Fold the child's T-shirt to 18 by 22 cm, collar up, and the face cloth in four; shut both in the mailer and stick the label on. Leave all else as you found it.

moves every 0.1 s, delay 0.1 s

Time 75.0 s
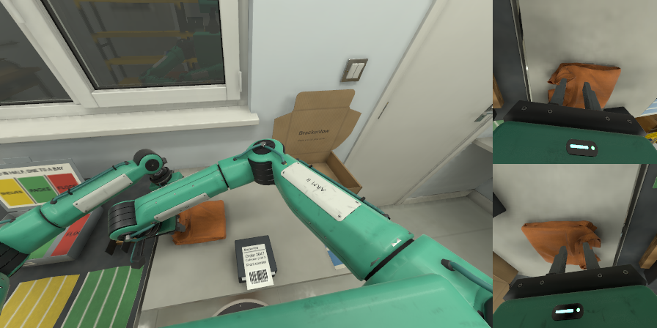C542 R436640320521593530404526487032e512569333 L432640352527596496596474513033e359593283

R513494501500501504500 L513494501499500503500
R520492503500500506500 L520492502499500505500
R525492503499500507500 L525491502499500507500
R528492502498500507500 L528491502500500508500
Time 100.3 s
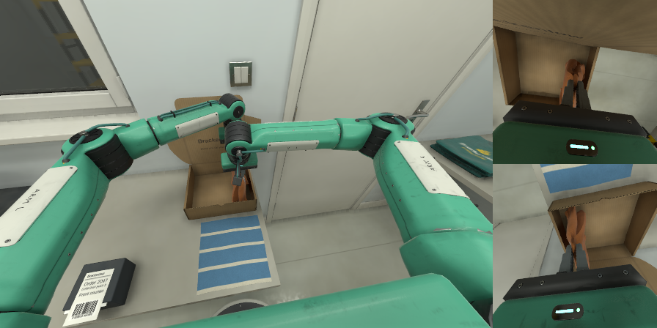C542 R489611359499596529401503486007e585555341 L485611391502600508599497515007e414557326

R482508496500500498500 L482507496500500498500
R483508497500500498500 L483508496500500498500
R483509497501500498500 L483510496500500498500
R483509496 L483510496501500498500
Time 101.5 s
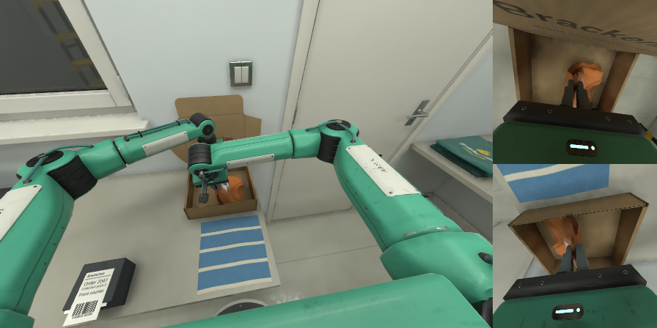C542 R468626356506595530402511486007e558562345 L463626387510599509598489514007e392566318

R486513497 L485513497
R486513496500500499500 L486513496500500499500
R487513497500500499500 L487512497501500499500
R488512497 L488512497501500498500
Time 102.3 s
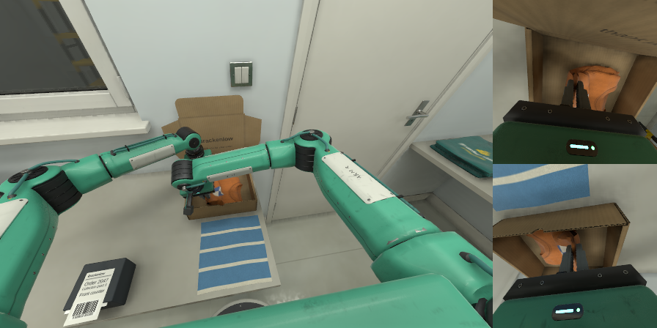C542 R456637354510595531402514486007e543569344 L451638385514599509598485514007e382572312

R491509497 L491509498500500499500
R492508498501500499500 L492508498
R493507498 L493507498
R494507498500500499500 L494507498
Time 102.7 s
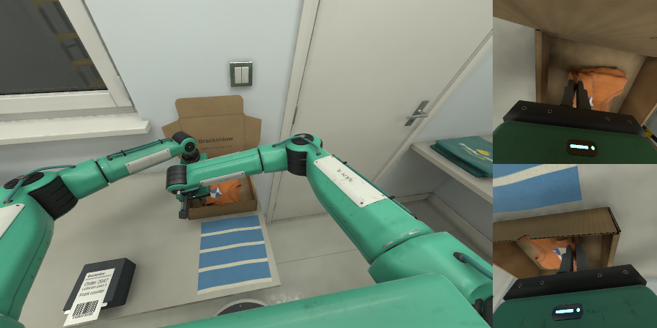C542 R452642354511594531402516486007e538571342 L447642385515598509598484514007e380575310

R494506498 L494506498501500499500
R495506498 L495505498
R496505498 L495505498
R497504498501500499500 L496504498
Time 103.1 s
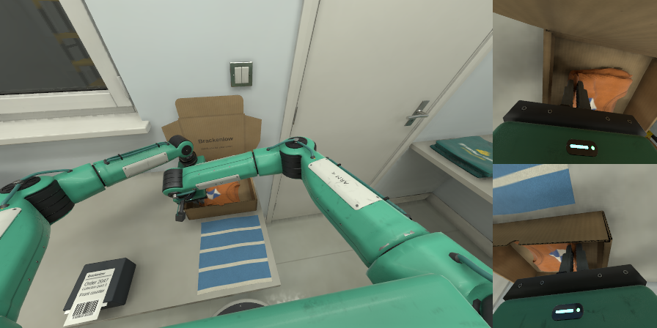C542 R449645353512594531402517486007e534573341 L444645385516598510597483514007e378576308

R498501499 L498502499e500499500
hold
hold
hold
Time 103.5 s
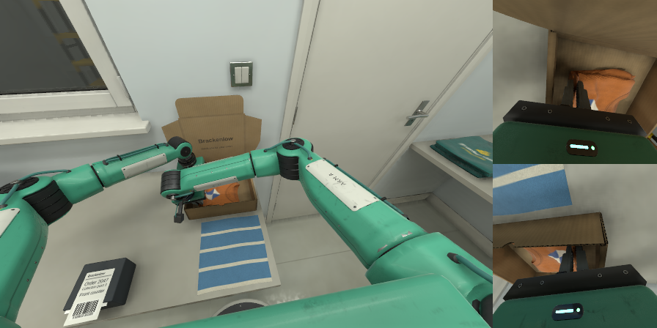C542 R448646353513594531403518486007e532573340 L443646384516598510597483514007e377576308

R501499499
hold
R502499500 L502499500
R503499500 L503499500
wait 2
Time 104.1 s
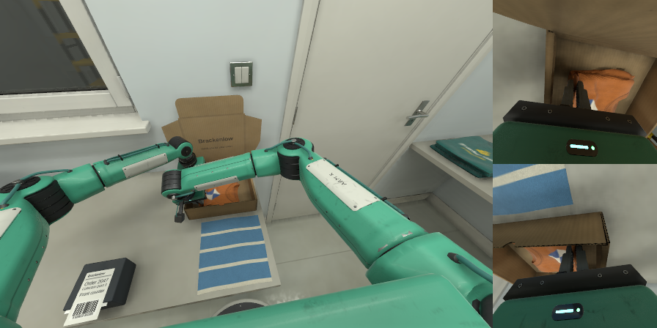C542 R448646353513594531403518486007e533573341 L443646385516598510597483514007e377576308

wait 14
R500500499500500501500 L500500499
R498502499499500502500 L498502498500500501500
R497503498499500503500 L497503498499500503500
R497503498500499503500 L497504499499500503500
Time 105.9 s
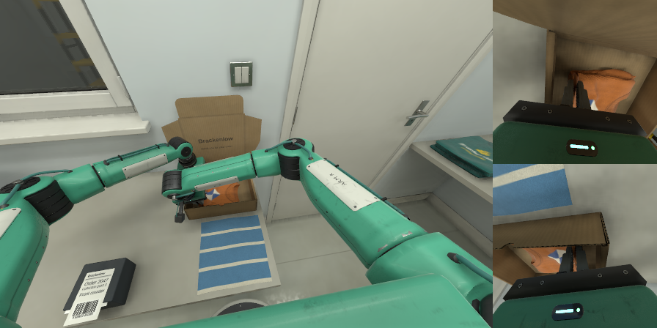C542 R448647353511594531402516486007e533574341 L443647385515598510598483514007e377576308

R498504498500499503500 L498504499500500503500
R498504498499500503500 L498504498500500503500
R497504498499500503500 L497503498500500503500
R497503499500500503500 L497503499500500503500
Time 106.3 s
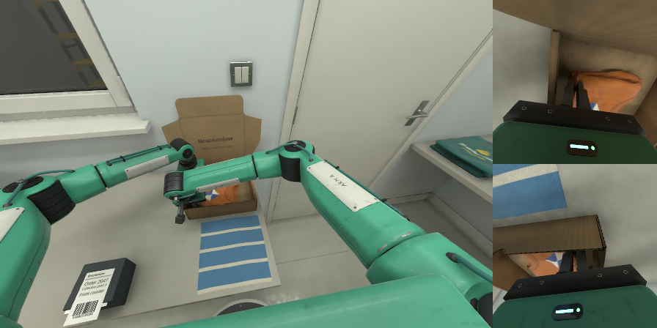C542 R446649353507595530402511485007e534576340 L441649384511599509598488514007e378577308

R497503499500500503500 L497504499500500503500
R497503498500500503500 L498504499499499503500
R498503498500500503500 L498503499499499503500
R498503498 L498502499
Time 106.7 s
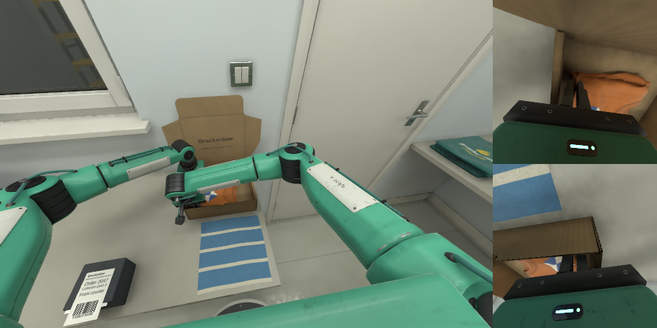C542 R444650353503595530401507485007e534577340 L440651384507599508599492515007e379577309

L499501499500500501500
R500500499500500501500
hold
L501499499
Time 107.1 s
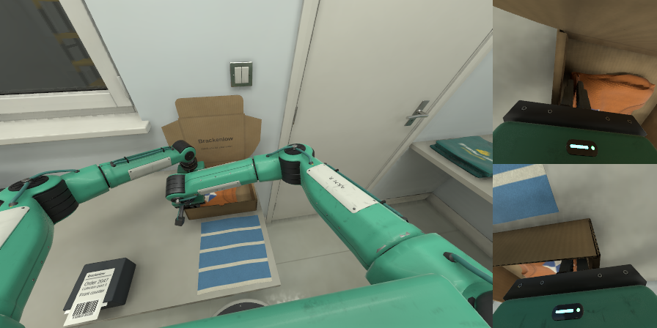C542 R443651352501595530401505485007e535578340 L439652384505600507599494515007e379577309

hold
R503499499500500499500 L502499499501500499500
R506499500500500497500 L505499500501500497500
R507500500500500495500 L507500501501500496500
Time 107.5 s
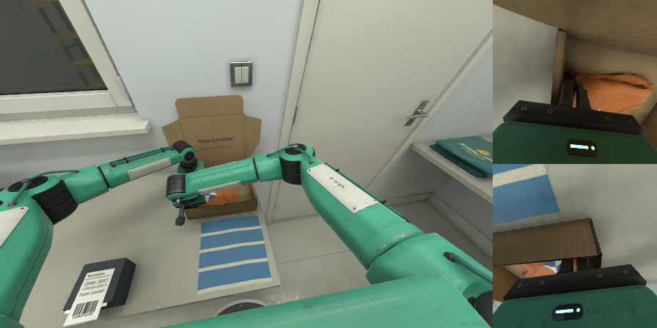C542 R444651352502595530401506485007e535578340 L439652384506599508599493515007e379577309

R508500501500500495500 L508500501501500496500
R508499501500500495500 L508499500501500495500
R508499501501500495500 L508499500501501495500
R508499500501500495500 L508499500501501495500
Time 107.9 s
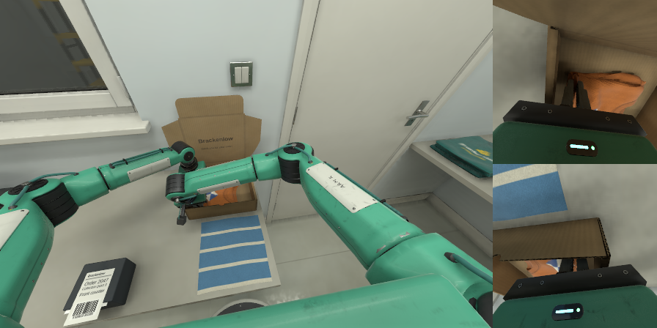C542 R447651353509595530402513485007e534577340 L442652384513599509598486515007e379579308

R508499500500501495500 L508500501501500495500
R508499500500501495500 L508500500501500496500
R508499501501500494500 L508500500501500496500
R507499501501500495500 L507499500501500496500
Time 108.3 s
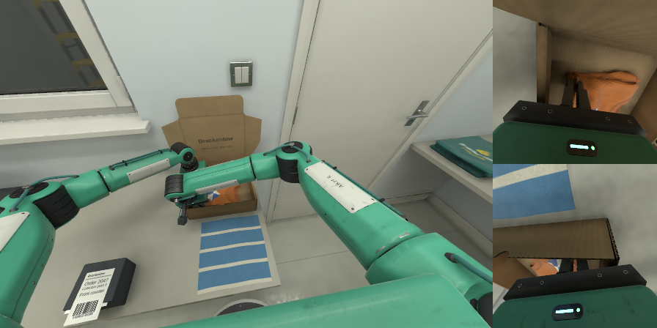C542 R450652353516594530403521486007e532576340 L445652385519598510597479514007e378581308

L504499500
hold
hold
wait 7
R499499499500500501500 L499499499500500501500
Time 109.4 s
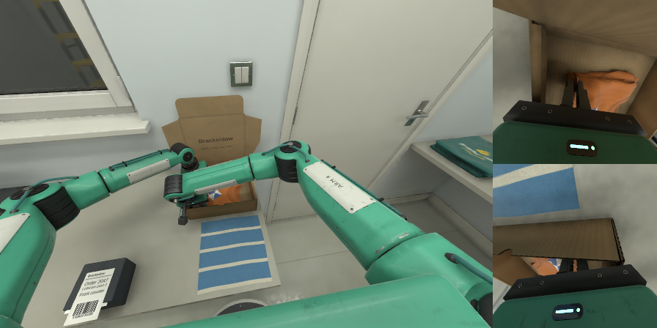C542 R451652354519593530404524486007e531575340 L446652385522597511596477514007e378582307

R497500498499500502500 L497499499500500502500
R496500498499500503500 L496499499499500503500
R497499498500500504508 L497499499499500503508e503496503
R498499499500500503500 L499498499500500502500e503495504
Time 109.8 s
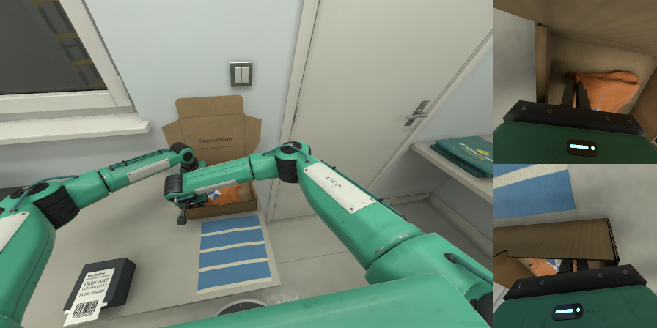C542 R449652353516594530403520486009e532576340 L445652385519598510597480514009e378581307

R499499499500500503506 L500498499500500503506
R499499499499500504500 L499499499499500504500
R499498499499500506500 L498498499499500506500
R498497498499500507500 L497497499499500507500
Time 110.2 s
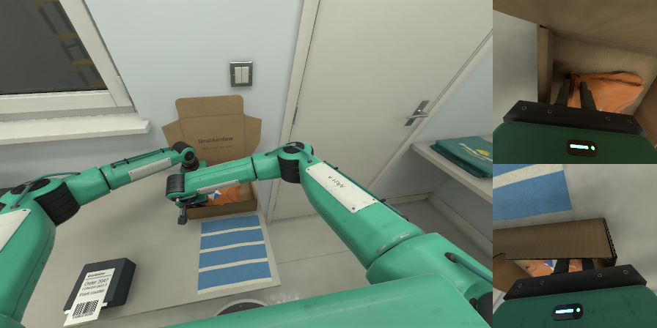C542 R449652353510595529402515486021e534576340 L444652385514599509598485514021e379579309

R498496498499500507500 L497495498499500507500
R497495499499500507500 L496495498499500507500
R496495499499500507500 L497495498499500507504
R496496498499500507500 L497495499499500507500
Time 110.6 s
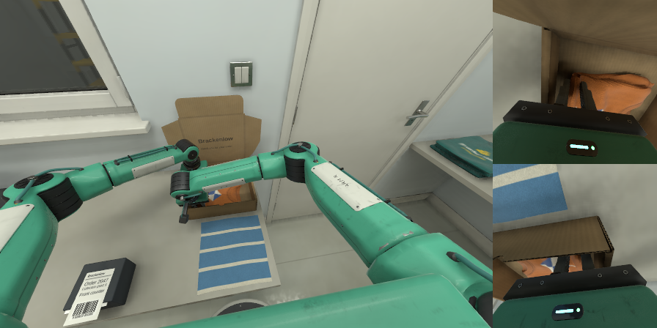C542 R447650353500596528401504486021e538577341 L442651384504600507599495514021e381576311

R497496498499500506500 L497495499499500507500
R497496498499500506500 L496496498499500506496
R496495499499500505500 L496496498500500505497
R496495498499500505500 L497495498500500505500
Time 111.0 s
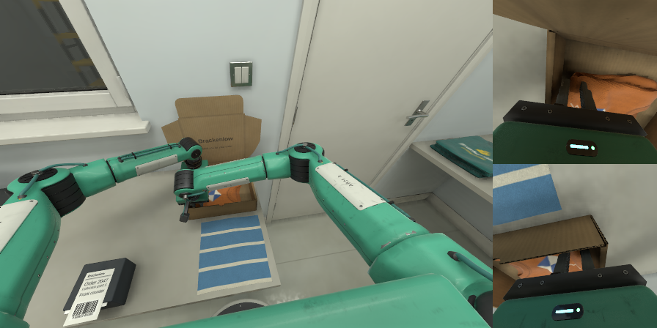C542 R445649353491596526401495486021e541578341 L440649384495600506599504514021e383574313

R497495498500500505500 L497494499499500505500
R499494499500500504500 L498493499499500504500
R500492499 L500492499
R500489499 L501490498
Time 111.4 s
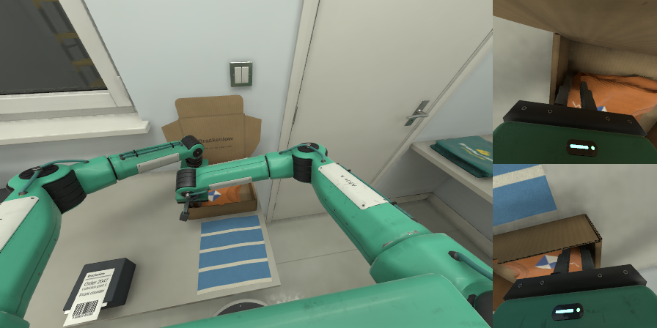C542 R444647352486596526402489486021e543578342 L439647384489599505598511514022e384572314

R501486499 L501487499
R502484499500500499500 L501483499500500499500
R502482500500500498500 L502481499500500498500
R502479500 L502479500e498489500
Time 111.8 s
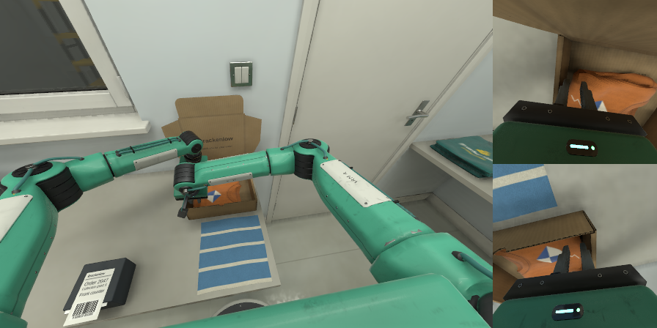C542 R444641352487596526402490486021e544575342 L439641384490599505599510514022e384570314

R503477499500500499500 L503478500501500498500
R504475500501500498500 L504475500
R504476500e499492501 L504476499500500499500
R503485500e502495501 L503484499
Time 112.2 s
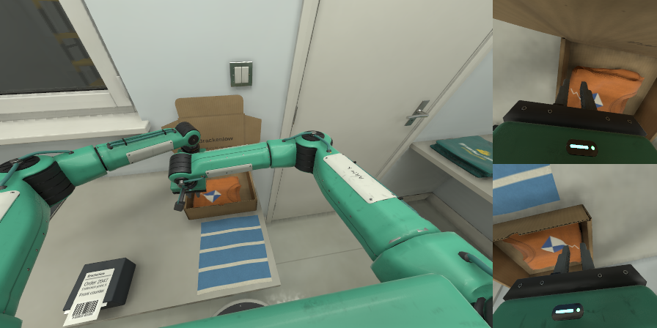C542 R445631353489596526401493485021e544569344 L440632384492599506599507514022e382565313

R502495500e500500500
Re500500500
hold
hold
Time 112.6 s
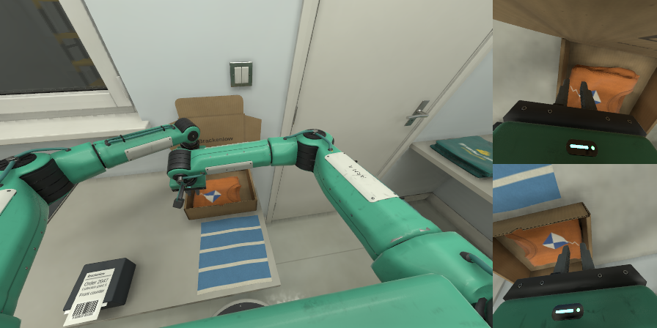C542 R445629353489596526401493486021e544568344 L441629384492600506599507514022e382564313

R504498493499500499515 L506498492500500500514
R508498488 L511499485
R511498485499500499500 L514499481501500499500
R512498484498500499500 L515499479
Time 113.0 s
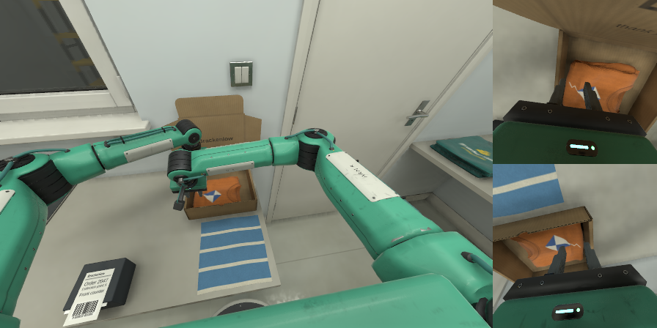C542 R447628350490596525401494486036e545568344 L443629380493600506599506514036e381564313

R512498483498500499500 L516499478
R513498483498500499500 L518499477e500499500
R514498481497500498500 L519499475501500500500e500499500
R515498479496499497500 L520500474502500500500e500500500
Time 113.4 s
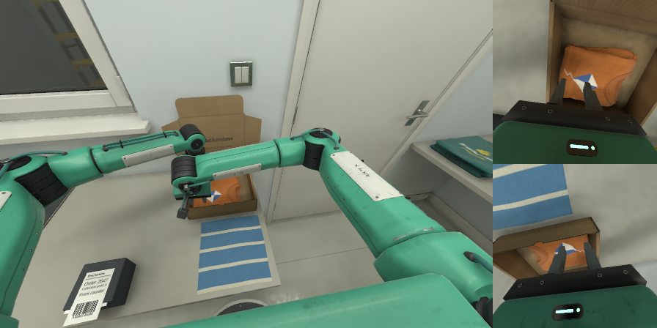C542 R452628342491597524401494486036e549568344 L450629371494600505599505514036e380564312

R515498478496499497500 L520501473
R516498478496500498500 L520501473503500501500
R518499475495500498500 L519500474504500501500
R520501470495499498500 L518499475503500500500
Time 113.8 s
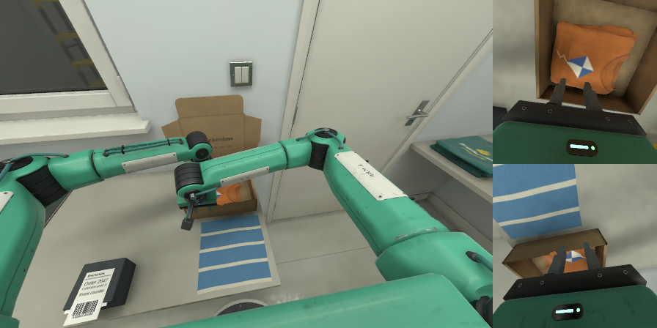C542 R459628332493598520401496486036e552568345 L458629360495600506599504514036e380565312

R522501468495499498500 L518499475503500499500
R523502467495500498500 L518499476
R523503466495500499500e514511499 L517499478
R524503466496500500500e513512498 L516499480501501498500
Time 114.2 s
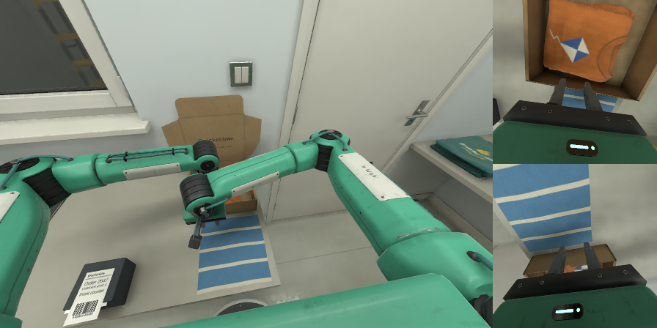C542 R467629319496599515401499485036e556569345 L465629350495599509599504515036e382566313

R523503466496500499500 L515500481
R522504465497500499500 L513500483
R521504468497500500500 L513500484501501498500
R519505471497500500500 L512499486e505499503
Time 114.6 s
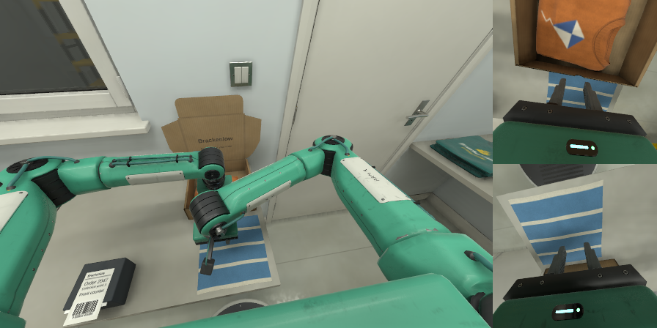C542 R477630304498600510401499485036e559573344 L471629343496599510599502515036e384567314

R516506474496500499500 L510499489501501499500
R513506477496500498500 L509499491
R510506481 L507500493500500499500
R507506484498500499500 L506501495
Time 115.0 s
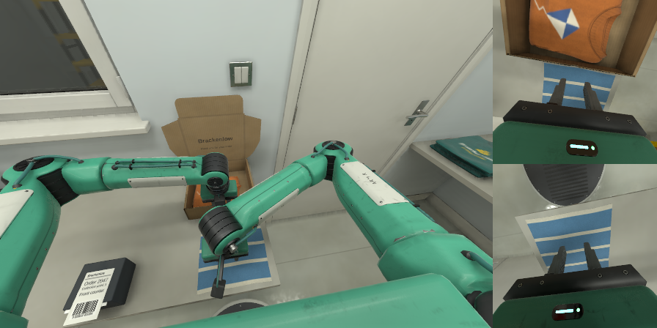C542 R483633295499600505401500485036e561578343 L475629339498599512599501515036e386567316

R505507487498500500500 L506504496
R504509488 L505507496
R504511490499500500500 L504511497
R503512491499500499500 L503515498
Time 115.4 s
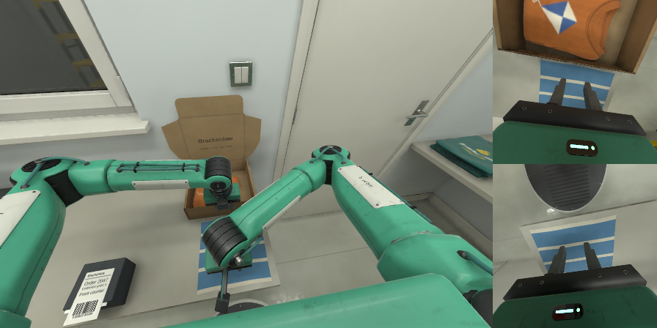C542 R485637289499600502401500485036e561581342 L477631337498599511599500515036e387569316

R503512492 L503518498
R503512492499500500500 L503519497
R503513494 L503518497501500500500
R502513495499500500500 L502518498
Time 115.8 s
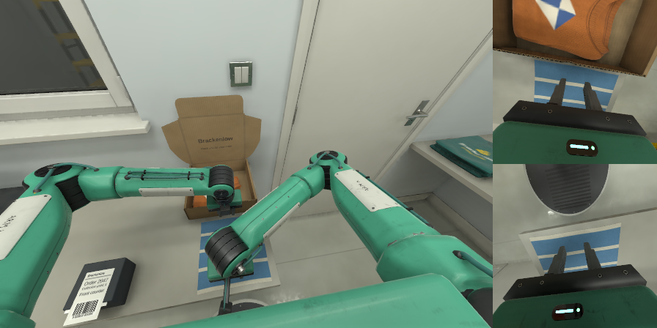C542 R486643286500600501401500485036e560585341 L479640336498599511599500515036e389573316

R501512496 L501518499
R501511497 L501517499
R501510498 L501514498
R501509498 L501512499e500505499
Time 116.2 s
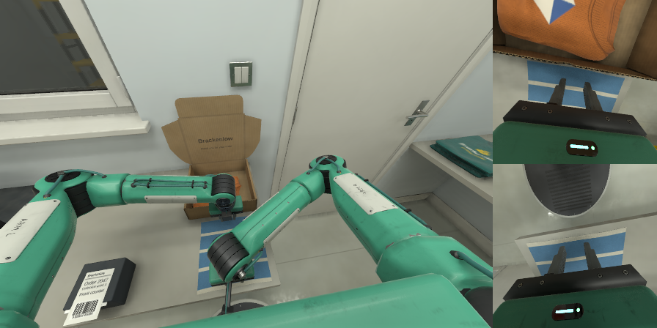C542 R487648285500600500401500485036e561589340 L479647336498599512599500515036e390578316

R500505498499500500500 L501507499e500501500
L500502499
hold
hold
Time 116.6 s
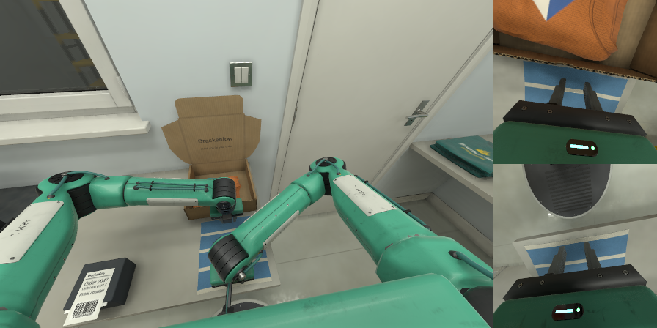C542 R487650284500600499401500485036e561590339 L479650336498599512599500515036e390579316

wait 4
R500506501 L501505501
R500512503501500500500 L502511504
R501514504 L503513505
R501512503 L502512504500501500500
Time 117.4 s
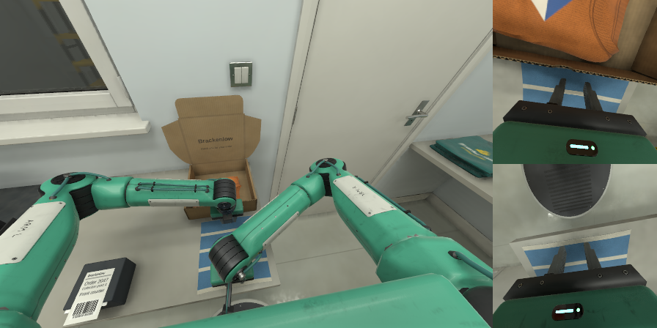C542 R486652285500600500401500485036e562591339 L479652337498599512599500515036e391581316

R500507501 L501507501
L501502499
hold
hold
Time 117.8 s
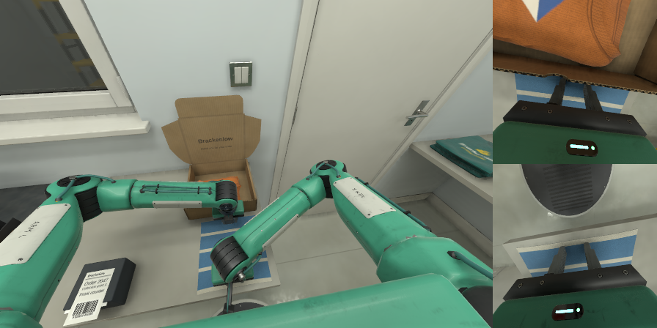C542 R487656286500600500401500485036e563593338 L480656338498599512599500514036e392583315

hold
R500501499 L500500500
L500501500
R501502499 L500502499
R501502500 L500502499
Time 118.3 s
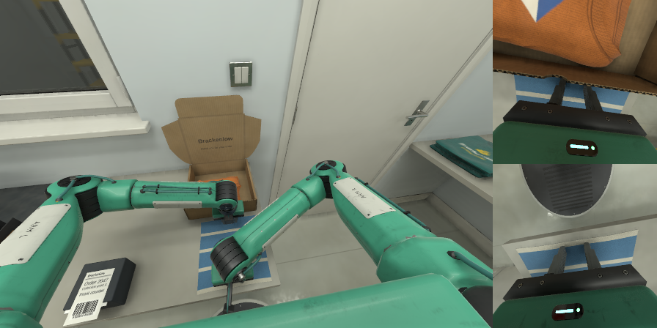C542 R486657286500600500401500485036e563593338 L480657338498599512599500514036e392583315

R500502500 L500502500
R500502500 L500503500
hold
L500502500
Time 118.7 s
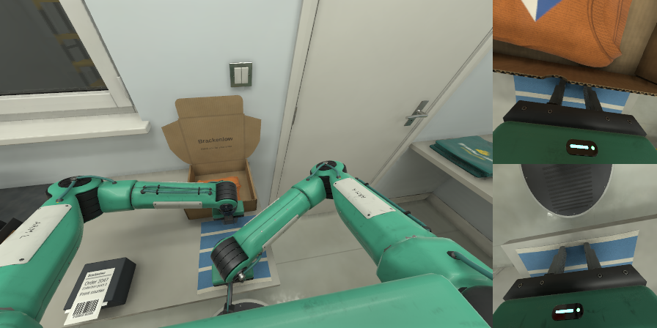C542 R486658287500600500401500485036e563593339 L480657339498599512599500514036e392583316

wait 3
R501502499501500500490 L500501499500500500490
R501502499501500500490 L500502499500500500490
hold
R500501500 L500501500501500500503
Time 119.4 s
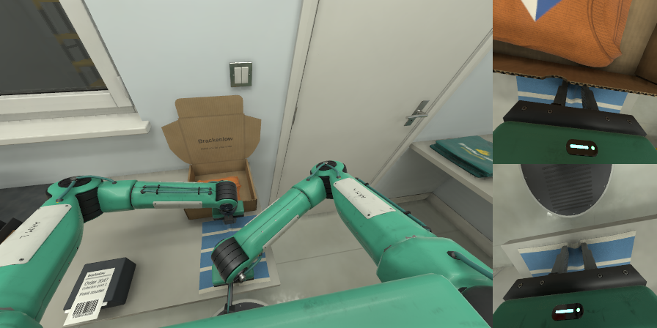C542 R487657286500600501401500485026e563593338 L480657338498599511599500514026e392583315

R500502500500500500493 L500501500501500500494
L500502500500500500490
hold
hold
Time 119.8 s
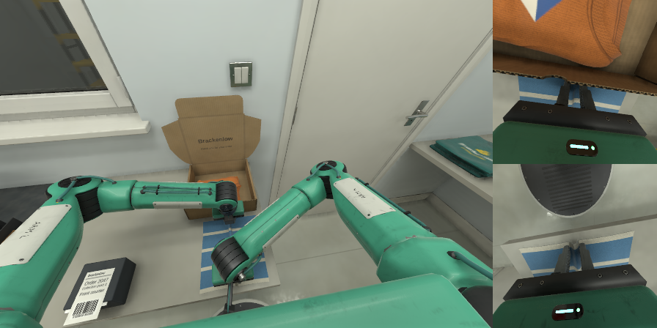C542 R486657286500600500401500485019e563593339 L480657339498599512599500514019e392583315

R501501500500500500493 L500502499500500500493
hold
R501502499500500500495 L500502499500500500495
hold
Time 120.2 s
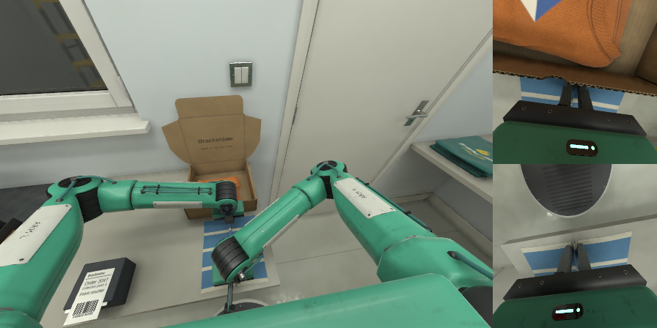C542 R487657286499600500401500485012e563593338 L480657339499599512599500514012e392583315

R500502499500500499495 L500501499501500500495
L500502499
hold
hold
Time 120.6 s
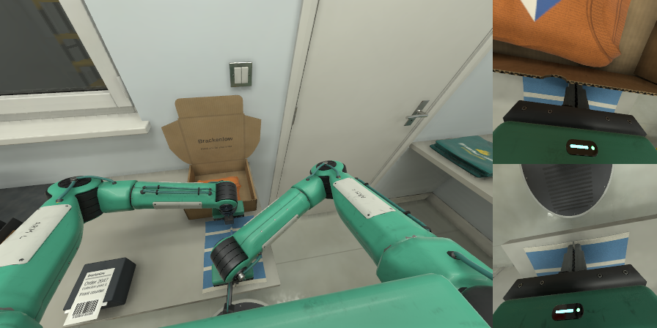C542 R486657286500600500401500485002e563593338 L480657339499599512599500514002e392584315

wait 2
R501496499 L500496499
R502489499 L500490499499500500500
R502483499 L501483500
R502480499 L502479499
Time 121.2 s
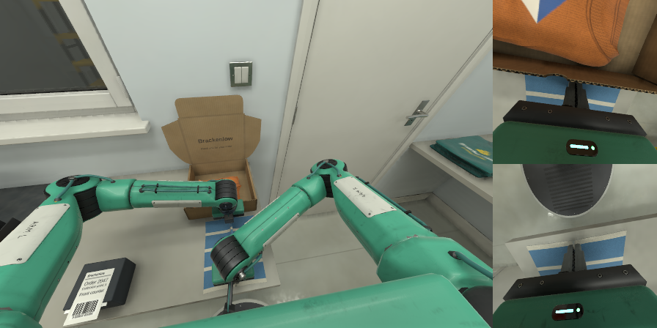C542 R487654286500600500401500485002e563592339 L480655338499599511599500514002e392583315

R502478499 L503477499
R502477499501501500500 L502477499499500500500
R502475499 L502476499
R502475499500500500500 L502475499499500500500e501485504
